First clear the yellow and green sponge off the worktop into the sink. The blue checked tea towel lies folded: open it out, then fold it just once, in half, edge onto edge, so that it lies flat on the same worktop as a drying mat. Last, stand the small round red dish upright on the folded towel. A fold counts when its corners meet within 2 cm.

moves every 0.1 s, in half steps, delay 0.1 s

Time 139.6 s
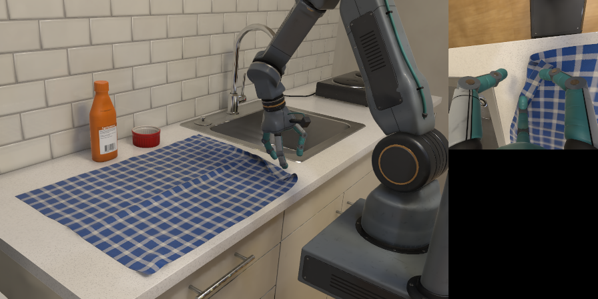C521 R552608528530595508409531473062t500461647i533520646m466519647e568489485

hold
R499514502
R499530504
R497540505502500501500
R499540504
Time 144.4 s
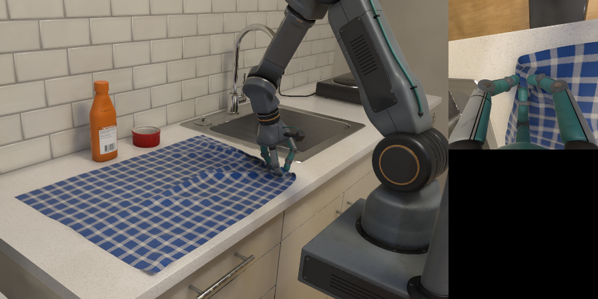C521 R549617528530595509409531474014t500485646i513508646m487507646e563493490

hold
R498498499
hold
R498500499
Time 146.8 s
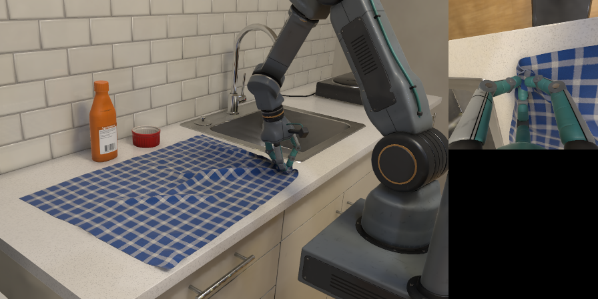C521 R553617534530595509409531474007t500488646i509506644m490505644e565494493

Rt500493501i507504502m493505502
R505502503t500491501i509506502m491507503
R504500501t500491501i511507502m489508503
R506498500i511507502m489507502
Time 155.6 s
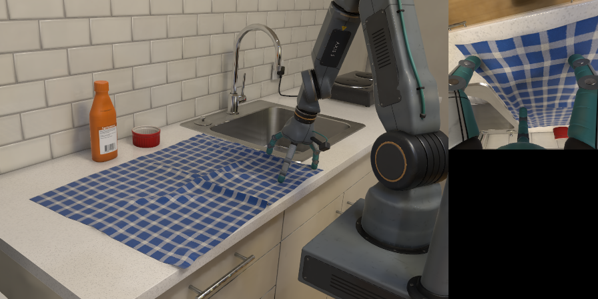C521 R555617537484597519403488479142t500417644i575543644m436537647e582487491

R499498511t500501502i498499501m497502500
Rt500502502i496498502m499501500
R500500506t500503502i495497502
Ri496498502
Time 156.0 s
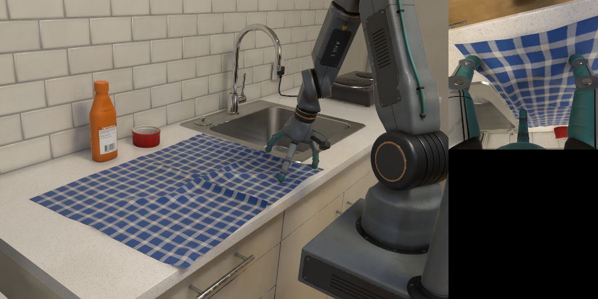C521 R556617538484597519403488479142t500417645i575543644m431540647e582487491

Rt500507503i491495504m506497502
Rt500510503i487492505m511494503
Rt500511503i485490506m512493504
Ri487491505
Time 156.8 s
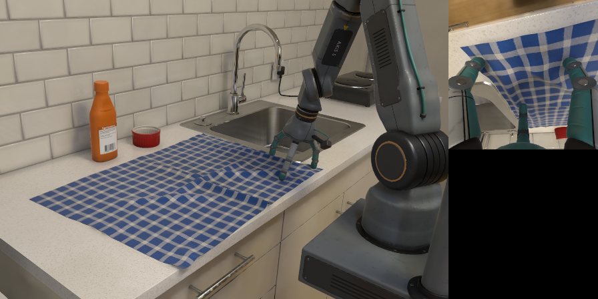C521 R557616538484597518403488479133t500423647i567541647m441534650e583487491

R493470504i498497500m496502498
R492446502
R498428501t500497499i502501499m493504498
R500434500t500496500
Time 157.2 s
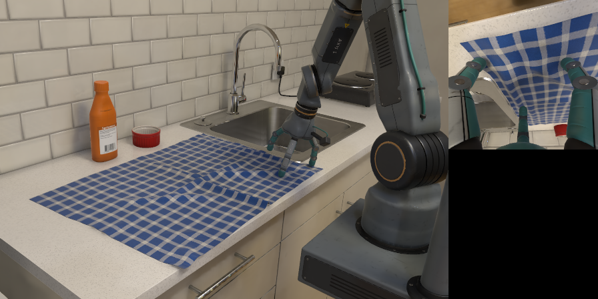C521 R556611539483597519403487479133t500425647i565538648m437536648e585484486

R501458502t500496499i503501499
hold
R500496500
hold
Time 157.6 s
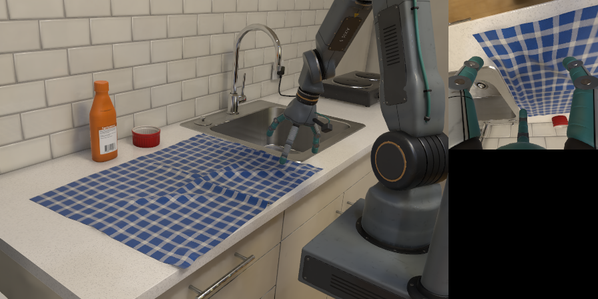C521 R556604539483597519403487479142t500421646i568539647m431539647e587483482

hold
R483464478t500511500i492495500m508495500
R464432456t500514500i489494500m511494500
R438422433i490494500m510495500
R422442419t500506500i490495500m510495500
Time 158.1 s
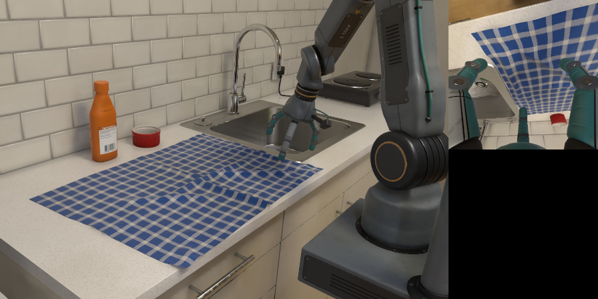C521 R553600536483597519403487479125t500430647i561535647m438535647e588481477

R407466413t500504500i490494500m510494500
R400480411t500504500i490494500m510494500
R398486410t500506500i490494500m510494500
R398488410t500508500i490494500m510494500
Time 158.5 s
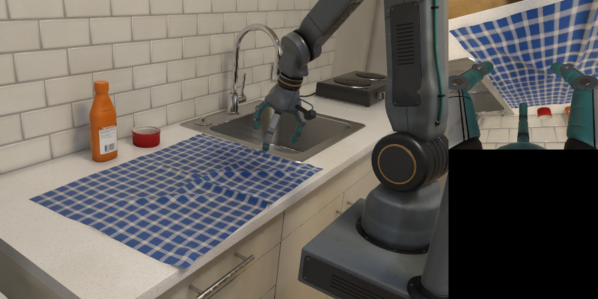C521 R538592522484597520403488479102t500437646i550528647m450529647e588479466

R400490409t500509500i490494500m510494500
R398490410t500509500i496498500m504498500
R398492410t500508500i496498500m504497500
R396494410t500508500m503498500
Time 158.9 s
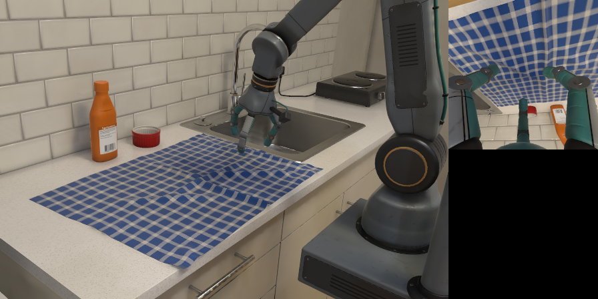C521 R521590507484597520403488479079t500448646i539522647m461523647e583479462

R401500415499506502500t500501500i496498499m504498499
R406502422501514502500t500506499i489494498m510494498
R417506431504526501500t500502500i498499500m502499500
R423508438507536502500t500508499i493496499m507496499
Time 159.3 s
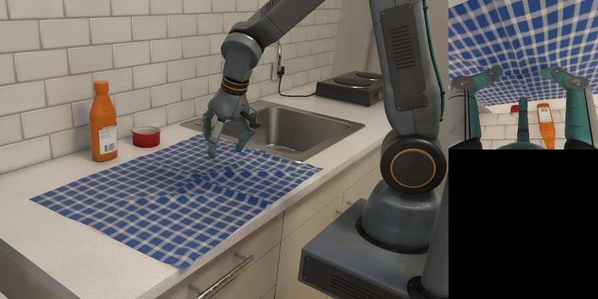C521 R504589492484596521402488482068t500454646i534520646m465520646e573481460

R429510444509542502500t500502501i505503501m496503501
R430512446509546503500
R430512448509546502500
R430514448509546502500
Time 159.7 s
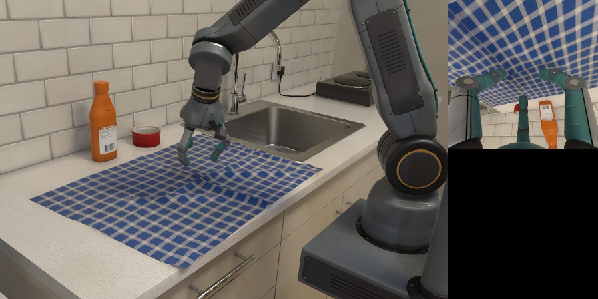C521 R491591482490595529401488505064t500459647i534520646m466520646e561485456

R431514450509544502500
R431516450511544503500
R431516450511546503500
R430516448511546501500
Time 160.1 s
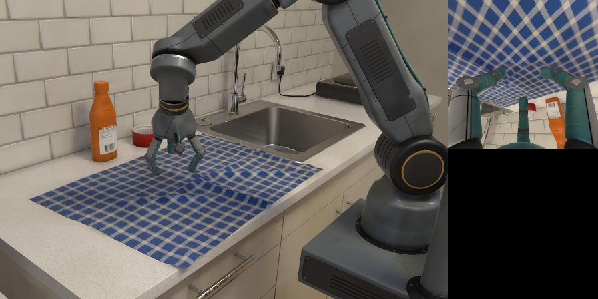C521 R479593474498593536406486530067t500458647i536521647m464521647e547493451

R430516448509546502500
R431516450509544502500
R431516450509544502500
R429514450511544501500
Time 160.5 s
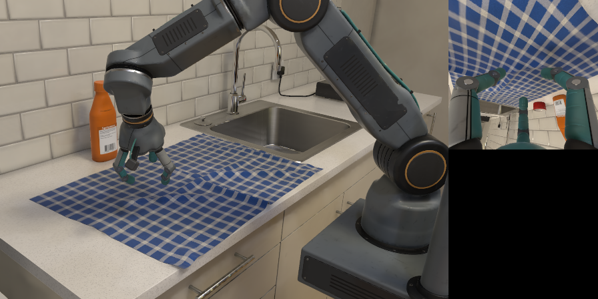C521 R467596465508591541418483554067t500458647i536521647m464521647e532505445

R429514450511546501500
R431516452511544501500
R440516460509542502500
R448518467509538502500
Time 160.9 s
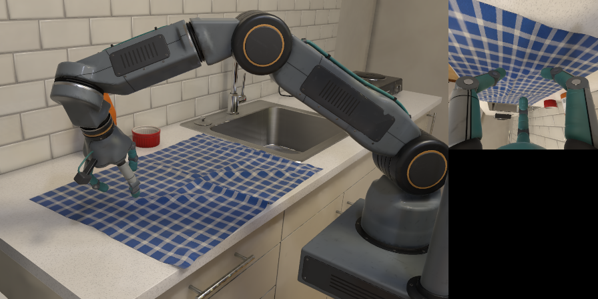C521 R454599457519588543435479573067t500458647i536521647m464521647e518524440

R464528477507530502500
R483552493504520501500
R498562507
R505546511
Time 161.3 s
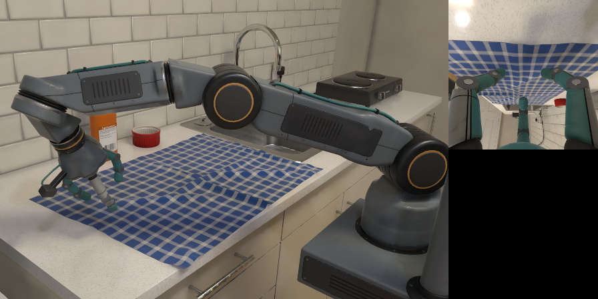C521 R447604452527587542450475583067t500458647i536521647m464521647e508546437

hold
R503502503
hold
hold
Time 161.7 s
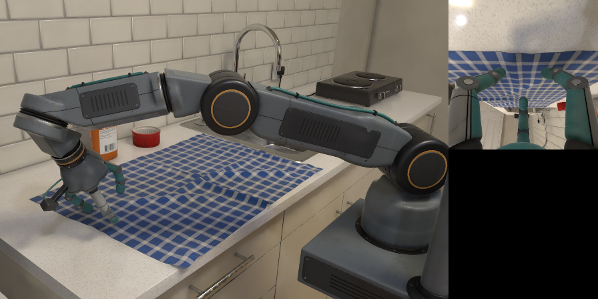C521 R447610453528587542451475584067t500458647i536521647m464521647e508547438

hold
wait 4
R505516503501500502500
R505534503
R505542503
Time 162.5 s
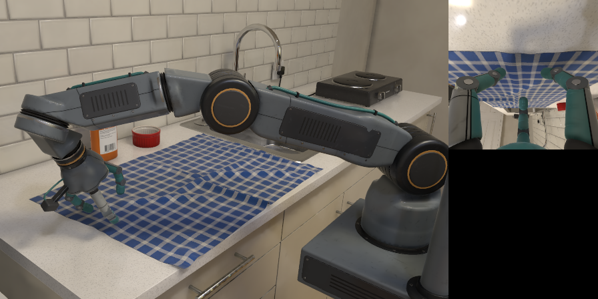C521 R448611453527587542451475584067t500458647i536521647m464521647e508547438

R502536501
R502522499
hold
hold
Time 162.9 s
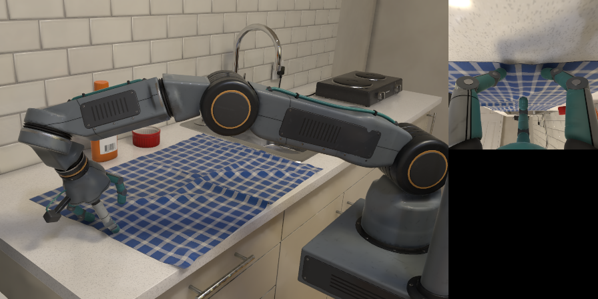C521 R448616453527587542451475584067t500460646i536522647m464521647e508547438

R499506502t500498500i501499500
Rt500497500i501498500
hold
Rt500497501
R501506502t500501500i498497500m503498499
R501508502t500507499i491493498m510494498
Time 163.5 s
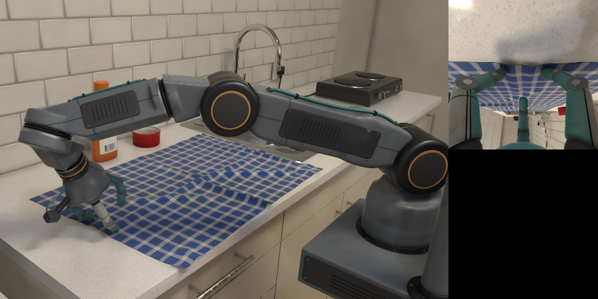C521 R448616453527587542451475584066t500459646i535522646m464521647e508548438

R500510500t500512498i485490496m516490496
Rt500514497i484490495m516490495
R498506501t500512498i487492496m513492496
Rt500506500i494497499m506497499
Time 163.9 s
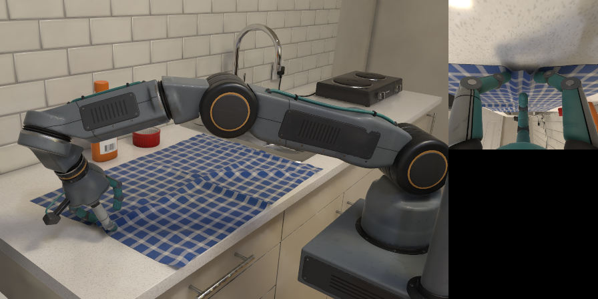C521 R448618453527587542451475584032t500473643i520512642m480511642e507549438

R499500498t500502501i499499501m501499501
Rt500496502i505503503m495503503
R501500498t500493503i508505504m492505504
R501502498t500492503i509505504m491505504
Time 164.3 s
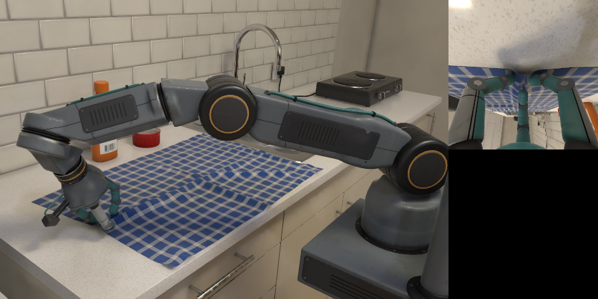C521 R447618453527587542451475584026t500477643i517510643m482510643e507549438

R501502498t500494504i505502503m496503503
R499504498t500494503i504501502m498501501
Rt500497502i501499501m503498499
R499504498t500503499i493495497m510494496
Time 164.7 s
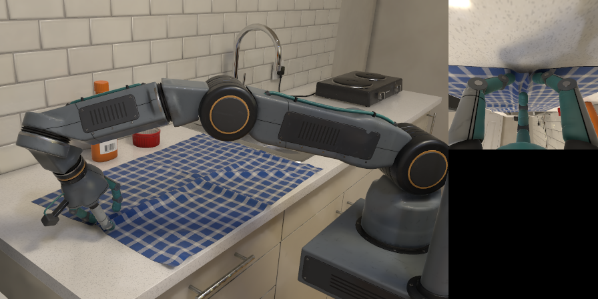C521 R447618452527587542451475584036t500476645i522514646m475515647e507550437

Rt500508498i487491495m516491494
R499500498t500509497i486491494m515491493
Rt500507498i490493496m511494496
R499494498t500502500i498498500m502499500
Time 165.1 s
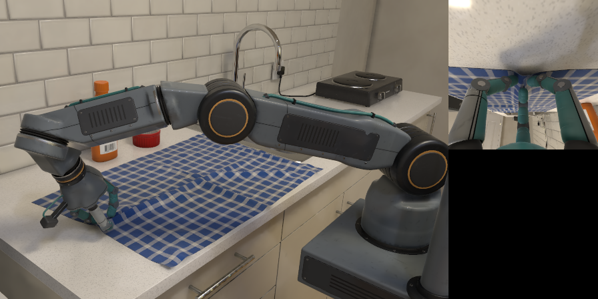C521 R447618452527587542451475584013t500483643i511507642m489506642e507551437

R501494498t500497503i505502504m495503504
Ri506503504
Ri505503503m495503503
Rt500499501i503502502m497502502
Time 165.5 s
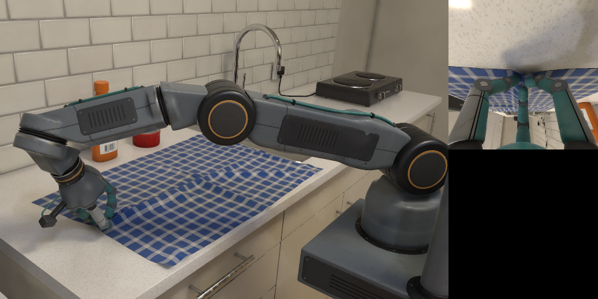C521 R446618452527587542451475584013t500483645i511506643m488507643e507551437

Rt500498501i503502502m497502502
Rt500497501i504503502m496502502
Rt500497501i504502501
Ri504502501m497502501
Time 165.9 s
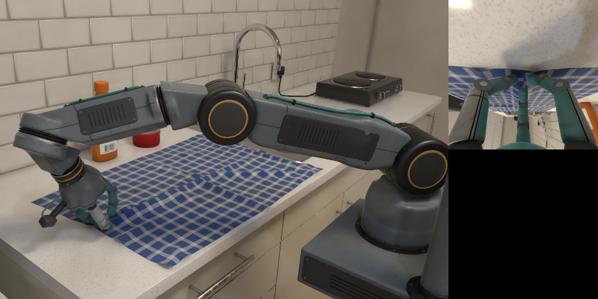C521 R447618452527587542451475584022t500481646i516509646m483509646e507551437

Rt500498501
Rt500498501i503501501
Ri503501501
Rt500497501
hold
R501498502i502501501
hold
R502500499t500501500i499499499m502499499
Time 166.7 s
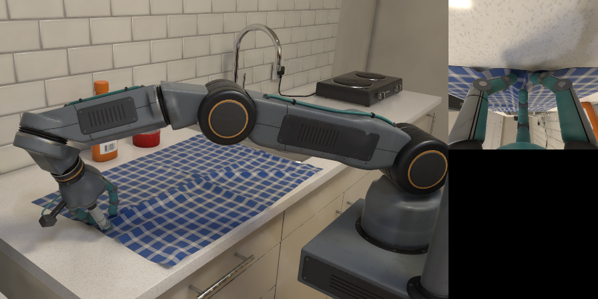C521 R446617452527587542451475584026t500479646i519511647m482511646e507552437

R502502499t500506497i492495496m508495496
R501504498t500511495i486492493m514492493
R499502498
R499500498t500506498i492495496m508495496
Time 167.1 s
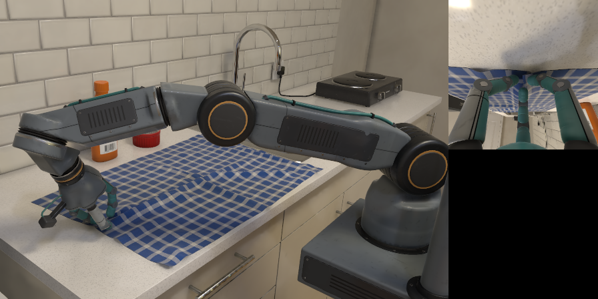C521 R446618451527587542451475584007t500487643i509505642m491505642e507552437

R499498498t500505499i494497498m505497498
Rt500495505i505503506m495504506
R501498498t500496505i505503506m495504506
Rt500498503i503502504m497502504
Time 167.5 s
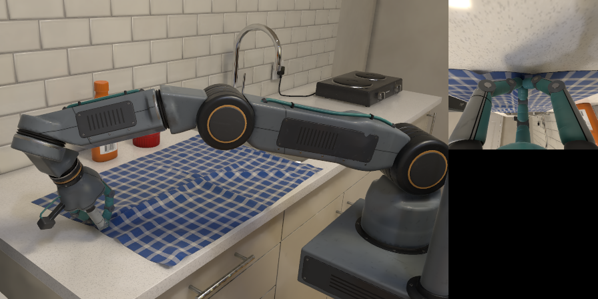C521 R446618451527587542451475584005t500488645i509505644m492505644e506553436

R502498499t500502502i500500502m501499502
Rt500502499i497498499m505497498
Rt500508496i490494494m511494493
Rt500511494i487492492m514492491
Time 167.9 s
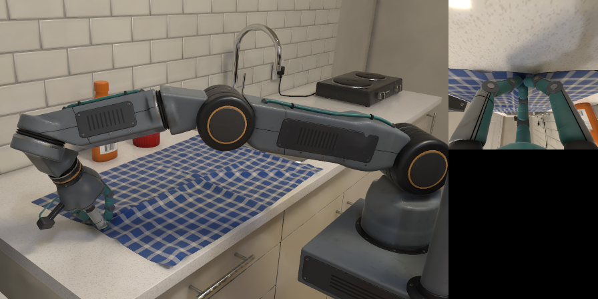C521 R446618450527587542451475584004t500489646i508505646m491505646e506554436

R502498499t500508497i490494495m510495495
Rt500508497i490494494m511494494
Rt500501502i499500502m501500502
Rt500502502
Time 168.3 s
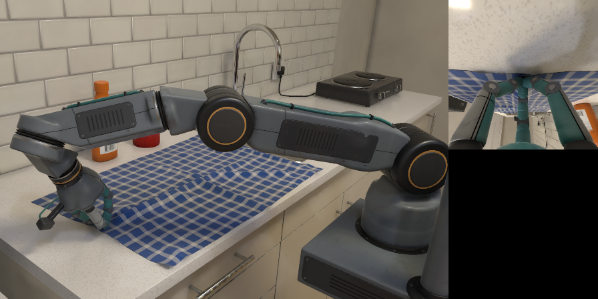C521 R446618450527587542451475584000t500492645i506503645m494503645e506554436

Rt500503501i498499501m503499501
Rt500506499i496497500m505497499
Rt500507499m506497499
R501494502t500507499i495496500m507496499
R498480501t500506497i494496497m507496496
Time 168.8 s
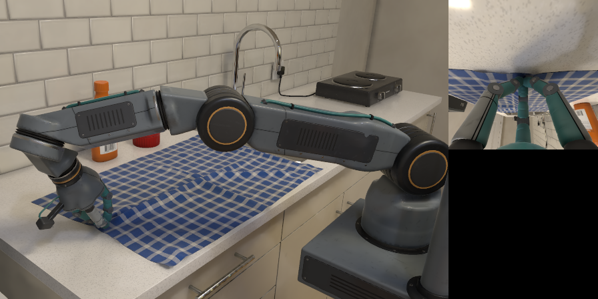C521 R446618450527587542451475584000t500493648i506504648m493504648e506554436

R496468499t500513493i486491492m515491491
R496458499t500518489i480487485m521487485
R498462499t500519490i479487485m522487485
R500474500
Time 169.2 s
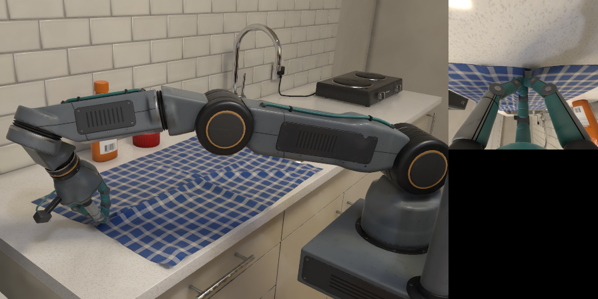C521 R445614450527587542451475584000t500494648i505504649m494504649e506556436

hold
Rt500501498i499498498m503498498
R502498501
Rt500501498m502499498
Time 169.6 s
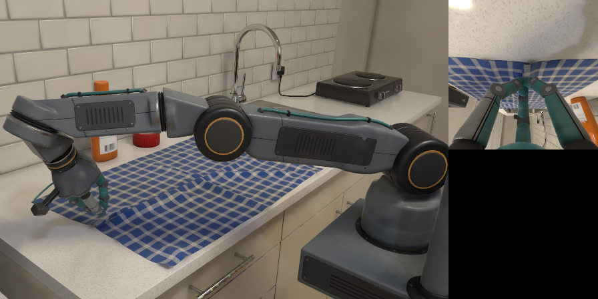C521 R444611450527587542451475584000t500494649i505504649m494504649e505559436

Rt500504498i496497498m504498497
Rt500505498i494497497m506497497
Rt500506497i494496496m507496496
Ri494496497m506496497
Rt500505498
R502498499t500505498i494496497
hold
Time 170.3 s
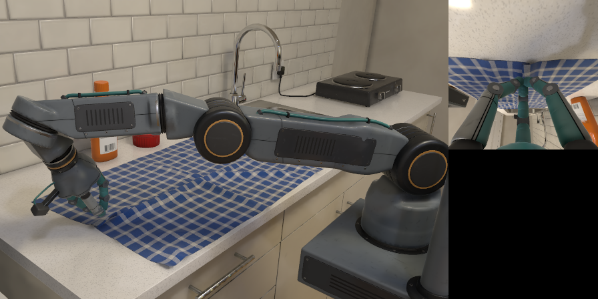C521 R444611450527587542451475584000t500493648i506504648m493504648e505560436

Rt500504498i495497497m506497497
Rm505497497
hold
Rm506497497
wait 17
Rt500504497
hold
Rm506496496
Rt500505497i494496496m507496496
Rt500504498i495497497m506497497
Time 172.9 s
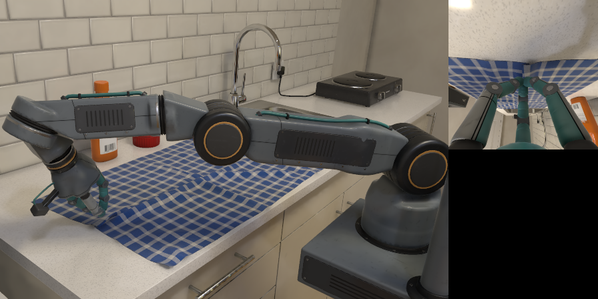C521 R444611450527587542451475584000t500493647i506504648m493504648e505560436

Rt500493500i505503499m495503499
Rt500481500i521512500m480512500
Rt500472499i523514499m477513499
Rt500477500i524514500m477514500
Rt500484499
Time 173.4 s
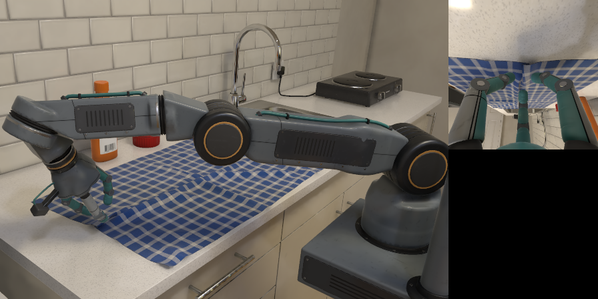C521 R444611450527587542451475584041t500471647i524514647m476514647e505560436

Rt500493500i508504500
hold
Ri500500499m499500499
hold
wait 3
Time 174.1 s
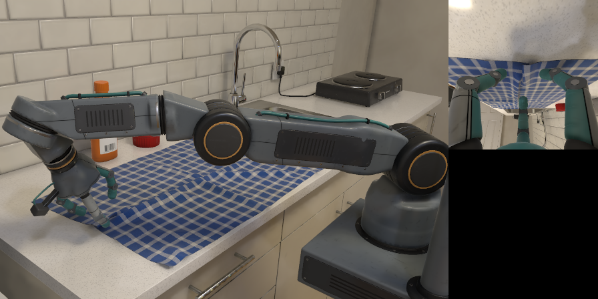C521 R444611450527587542451475584063t500460647i534520646m466520646e505560436

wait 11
R504500505
R503508518
R505518530499500498500
R504524534
R504526528
